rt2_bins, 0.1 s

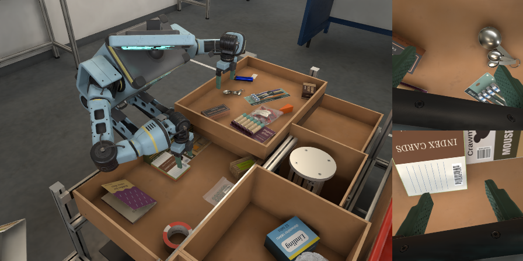R 532 -150 475, 7 8 -99, -12 99 7, 73. L 447 269 649, 0 -1 -100, 0 100 -1, 110. Base. Camera 1177 -917 1451, -47 62 -63, 79 62 2

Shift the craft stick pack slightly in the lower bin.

0 143 138 130 134 122 140 105 128 128 128 128 128 128 0 128 128 128
